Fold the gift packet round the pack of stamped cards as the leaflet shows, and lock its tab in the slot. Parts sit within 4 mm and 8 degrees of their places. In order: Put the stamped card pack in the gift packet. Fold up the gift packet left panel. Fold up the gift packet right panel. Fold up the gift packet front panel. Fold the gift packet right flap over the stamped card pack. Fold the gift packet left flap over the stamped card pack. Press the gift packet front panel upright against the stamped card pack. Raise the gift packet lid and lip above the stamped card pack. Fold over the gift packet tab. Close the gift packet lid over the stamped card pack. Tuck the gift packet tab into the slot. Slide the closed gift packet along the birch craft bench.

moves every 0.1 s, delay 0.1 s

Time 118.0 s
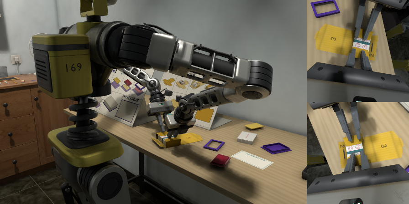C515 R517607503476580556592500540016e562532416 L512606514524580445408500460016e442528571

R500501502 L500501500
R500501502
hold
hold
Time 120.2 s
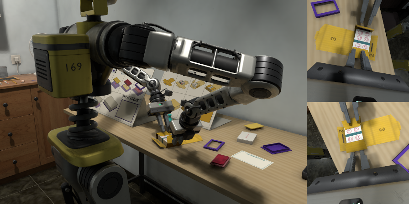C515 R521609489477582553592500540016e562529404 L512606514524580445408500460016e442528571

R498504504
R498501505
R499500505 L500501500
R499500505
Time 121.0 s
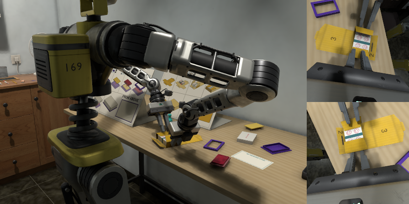C515 R520610491477582553592500540016e562531407 L512606514524580445408500460016e442528571

R499501502
R499501502
hold
R499500502
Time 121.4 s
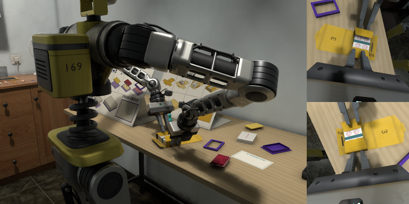C515 R520610492477582553592500539016e562531408 L512606514524580445408500460016e442528571

hold
hold
hold
hold
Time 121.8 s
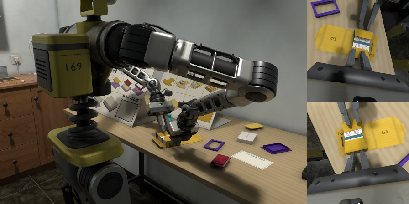C515 R519610493477582553592500539016e562531408 L512606514524580445408500460016e442528571

R502497493497500499514 L500499501501500500500
R505494486494499497500 L499497502
R505494484494498496500 L499495503502500501500
R502496486495497495500 L499495504503500501500
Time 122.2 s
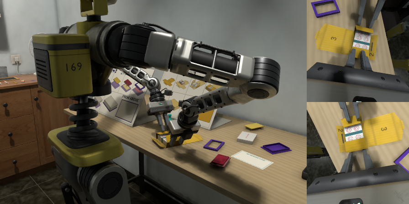C515 R521609489479585549591500540030e563529407 L512606514523581446408500460016e441528571

R499497489496495494500 L501495503503500501500
R495498492497492492500 L502496503502500501500
R492498495498489491500e502496511 L504496502502501501500
R491498497499489491500 L504497502502501501500
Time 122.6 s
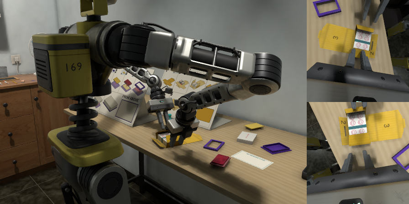C515 R519608485484589542587493549030e563526407 L512604516522583449408500460016e442525572

R490498497499488490500 L505497501502500501500
R489498497498488490500 L505497501502500501500
R489498497498488490500 L506498502502500501500
R489498496498488489500 L507499502502500501500
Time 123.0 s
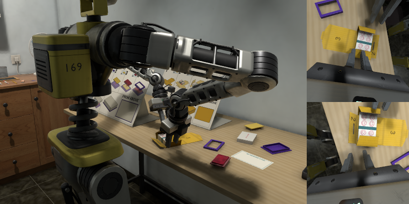C515 R515606483490592537574481565030e564526414 L515602516520585451408500461016e445523571

R489498496498487489500e500498522 L509499501502500501500
R489498497498487489500 L510499500502500500500
R489499498498486489500 L510500500502500500500
R489499500497486490500 L510501500502500501500
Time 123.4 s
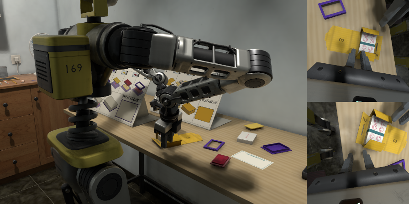C515 R510606482499594534555472579030e564525424 L519602517520586454408500461016e449523570

R490500503496486491500 L509501500502500501500
R491501505495485492500 L509501500502500501500
R491502506494485492500 L509502499502500501500
R491502506494485492500e490491533 L509503498502500501500
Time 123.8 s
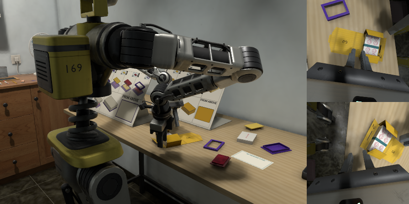C515 R506606483504596529536472589030e562524433 L522602516518588456408500461016e452523569

R491502507495485493500 L508504498502500501500
R491501507495485493500 L507504498502500500500
R491502507495485493500 L507506499502500500500
R491501507495486493500 L507505499502500501500
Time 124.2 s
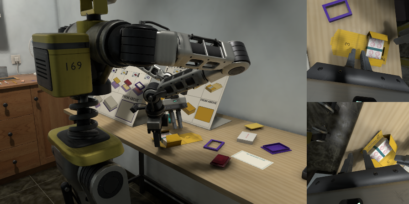C515 R502607487509597522510477597030e556521449 L526604516518589459408500461016e458523566

R492501506495486493500 L505506498502499501500
R492501506495487493500 L504506498
R493501506496487493500 L503507498501500500500
R493501507496487493500 L503507498
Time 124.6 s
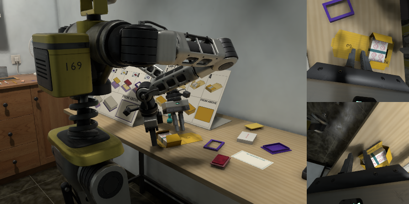C515 R499607489516597517488484598030e550519459 L528607515517590461408500461016e461524564

R494503508496488494500 L503507498
R495505509495489495500 L502506499
R496507510495490495500 L501506499
R496508512495490496500 L501506499
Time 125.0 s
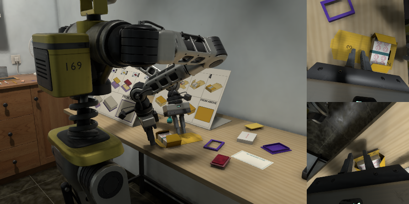C515 R496609493521597514471493595030e543518467 L529610514517591461408500461016e462526563

R496509512495491497500 L500506499
R497508510495492497500 L500505499
R499505506497495498500e494506504 L500504499
hold
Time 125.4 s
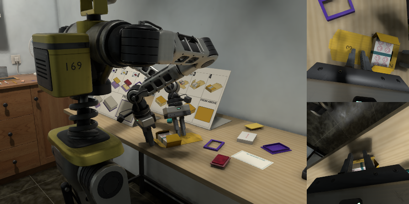C515 R495612497524597510460501592030e539520471 L529612514517590461408500461016e462527562

L500500500
R500500500
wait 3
L500501501
L500502501
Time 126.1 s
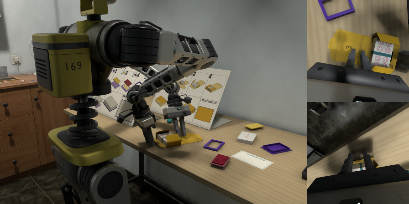C515 R495613497524597510460500592030e539520470 L529612514517591461408500461016e462527562

L500502500
hold
L500502499
L500502500
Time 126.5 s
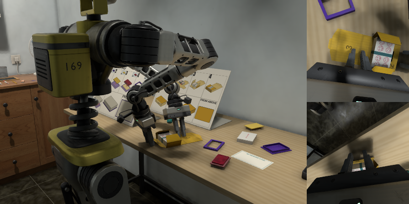C515 R495613497524597510460500592030e539520470 L529613514517591461408500461016e462528562

L500502500
L500502500
L500503500
L500500500
hold
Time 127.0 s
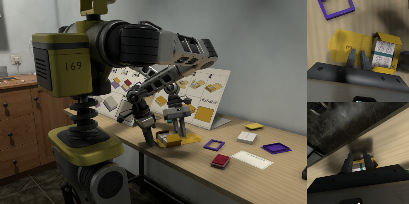C515 R495613497524597510460500592030e539520470 L529613514517591461408500461016e462528562

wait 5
L500502500
L500503500
hold
hold
hold
hold
L500503500
hold
hold
R502501501
R503501501
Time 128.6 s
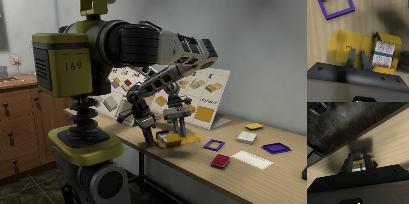C515 R495613497524597510460500592030e539520470 L529613514517590461408500461016e462528562

R504501501
R505500501
R506500502
R506499503
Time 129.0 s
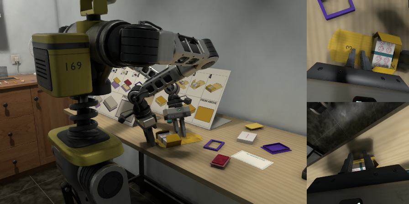C515 R497613498524597510460500592030e540520469 L529613514517590461408500461016e462528562

R505498503501500499500
R505497503502500497500
R506496502502500496500
R507496503502500495500
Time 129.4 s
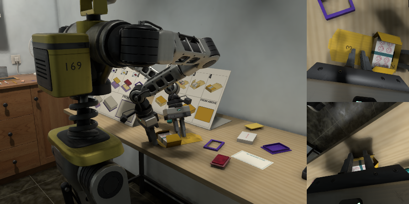C515 R499612499526596512460500592030e540519470 L529613514517590461408500461016e462528562

R507497503502500494500
R507498503503500494500e498504501
R507498503503500495500e501508498
R507499503502500495500e501508498
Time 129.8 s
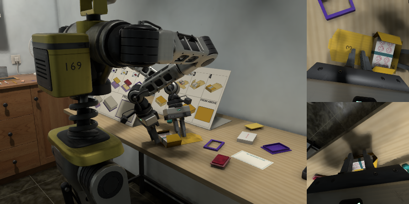C515 R501610500534593515460500592030e539520470 L529613514517590461408500461016e462528562

R506500503501500496500
R505500503501500497500
R505500502
R505500502
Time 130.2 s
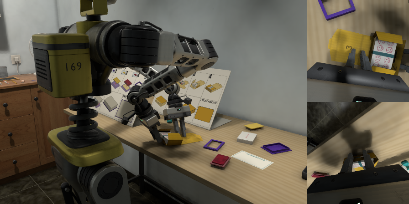C515 R504610501538591516460500592030e539521470 L529613514517590461408500461016e462528562

hold
hold
R500501500
R497502499
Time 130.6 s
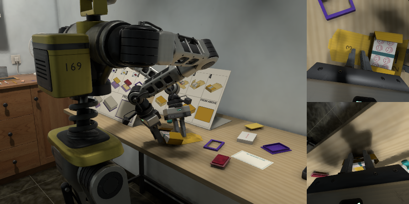C515 R504610501538591516460500592030e540520470 L529613514517590461408501461016e462528562

R494503498
R493503498500500501500
R493503497499500503500
R492502497498500504500
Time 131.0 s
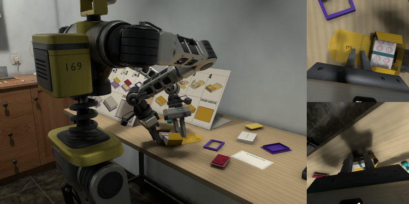C515 R502611500538591516460500592030e538522470 L529613514517590461408500461016e462528562

R493502497498500505500
R494502497498500504500
hold
hold
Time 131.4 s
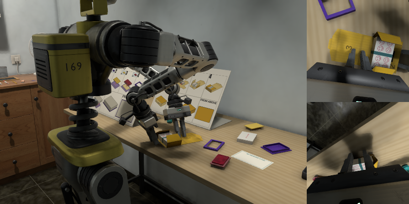C515 R499612499532594514460500592030e539523470 L529613514517590461408500461016e462528562

hold
L499501500500497503496
L498498499501494505500
L498495499501493506497
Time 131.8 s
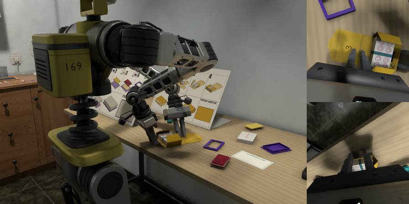C515 R499612499532594514460500592030e539523470 L529613514516591462409498458012e463528561

L499492499501492506500
L499492499501491507497
L499492499501491507500
L499493500501491507500
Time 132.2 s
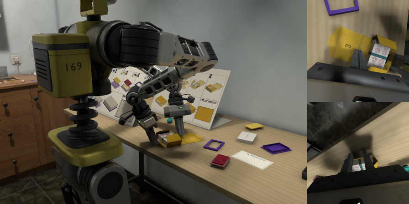C515 R499612499532594514460500592030e539523470 L528610513512593465416491447001e465524561

L499493500501490507500
L499494499502490507500
L498495498503489508500
L499496499503489508500
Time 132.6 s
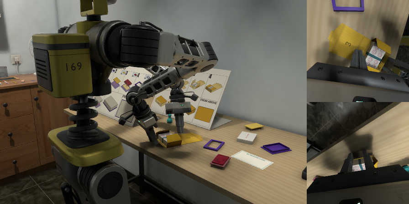C515 R499612499532594514460500592030e539523470 L528607513507595468425484435001e468521560

L499497499503488508500
L499497499503488507500
L498497499503488507500
L498497498503488508500
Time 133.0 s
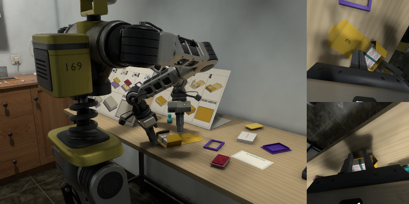C515 R499612499532594514460500592030e539523470 L527606513501596473440479423001e471518557

L498497498503487509500
L498496498503487508500
L498496498503487508500
L498497498503487508500
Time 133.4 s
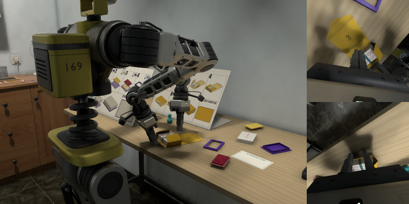C515 R499612499532594514460500592030e539523470 L526604512494597477459477412001e474516555

L498497498503487509500
L498496498503487509500
L498496498503487508500
L497498497504487508500e508494492
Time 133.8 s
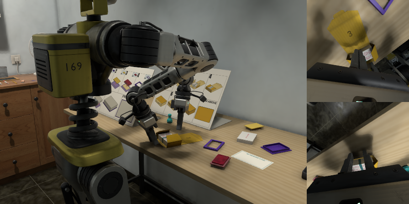C515 R499612499532594514460500592030e539523470 L525603511486597479480477405001e477515552

L495499497504487508500
L494499497504488508500
L494499497504488507500
L493501496505488507500
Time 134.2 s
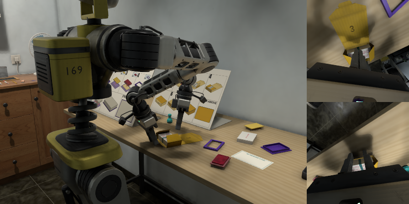C515 R499612499532594514460500592030e540523470 L524602510479596482498481402001e479514549

L493501496505488506500
L493501497504488506500
L493501497504488506500
L493501497504489506500
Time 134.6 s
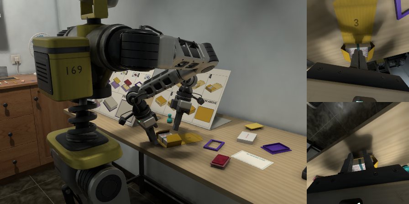C515 R499612499532594514460500592030e540523470 L520603508473595484520489403001e481513547

L494501496504490506500
L494502497504490506500
L493503497504491505500
L493504497502493503500
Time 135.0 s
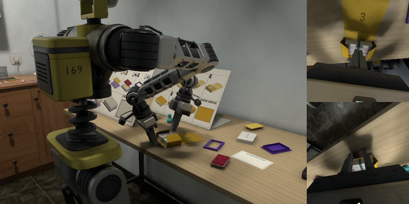C515 R499612499532594514460500592030e540523470 L518603507468593485533496406001e483513545

L493505497501496502500
L493508497
L494509497
L496506498
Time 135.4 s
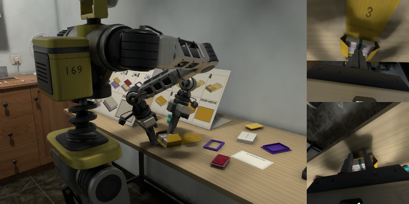C515 R499612499532594514460500592030e540523470 L515606506465593485540500408001e483515545

hold
hold
hold
L500501500
hold
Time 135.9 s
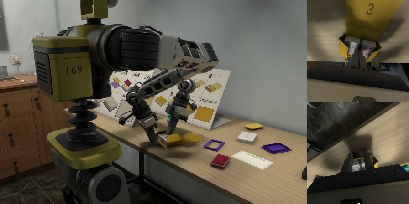C515 R499612499532594514460500592030e540523470 L514607505465593485540500408001e483515545

L500502500
hold
L501502500
L501502500
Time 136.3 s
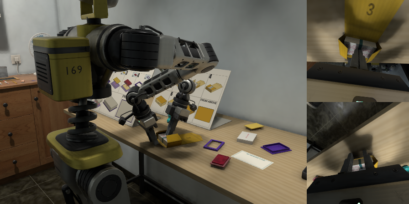C515 R499612499532594514460500592030e540523470 L514608505466593485540500408001e483516545

L500502500
L500500500
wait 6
L500502500
L500503500
L500504500
hold
hold
hold
L500503500
hold
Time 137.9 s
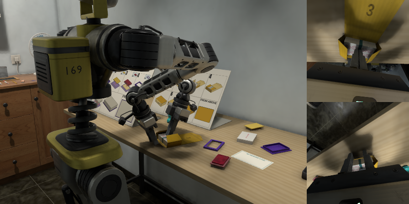C515 R499612499532594514460500592030e540523470 L514608505465593485540500408001e483516545

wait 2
R502499501
R504498501501500499500
R505498501501500498500
R505498501501500498500
R506498502501500497500
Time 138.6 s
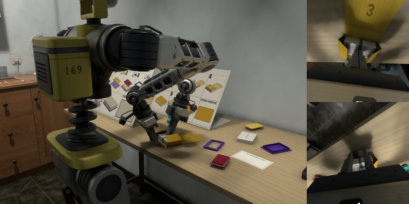C515 R500611499534593515460500592030e540523470 L514608505465593485540500408001e483516545

R507498502502500496500
R507499503502500495500
R506499502502500495500
R506499503501500496500
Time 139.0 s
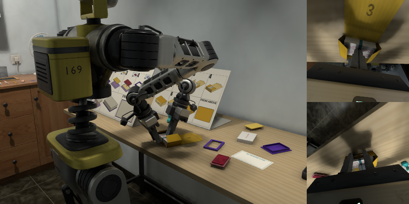C515 R503610500539590517460500592030e539522471 L514608505465593485540500408001e483516545

R505500502501500497500
R505500502501500498500
R504501502
hold
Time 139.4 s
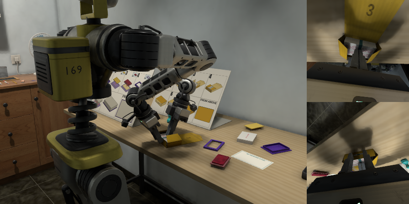C515 R505610501542589519460500592030e538522471 L514608505465593485540500408001e483516545

R502500501
R502500500
hold
R502501501
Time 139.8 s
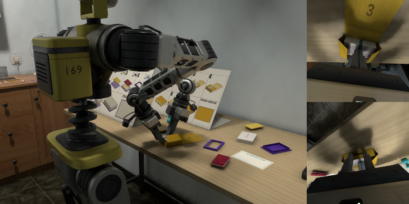C515 R505610501543589519460500592030e539522471 L514608505465593485540500408001e483516545

hold
R502500501
R503500501
hold
R500500500500500500500
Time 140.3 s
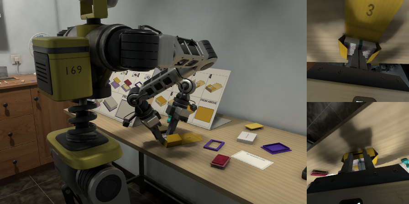C515 R506610501542589518460500591030e539521471 L514608505466593485540500408001e483516545

hold
hold
hold
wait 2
R496499499501501499500e498505501
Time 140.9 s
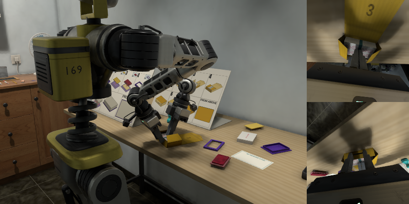C515 R505610501542589518460500591030e539521471 L514608505466593485540500408001e483516545

R492496497501501499540 L499502500
R491491497500500500540e498503501 L502497502501500499500
R493487498499500500540 L505490504501500498500
R494486498499500501540 L507483506501499496500
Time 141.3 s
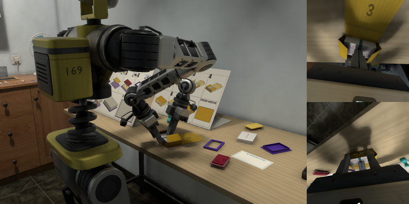C515 R502608500543588519460500592071e538522471 L515607506466593486540500408001e483514545

R495486498500500501536 L508480507502499496500
R498486499499500502500 L508479508502500496500
R502487501499500503500 L508478509502501496500
R505489502498500504500 L507478513502500496500
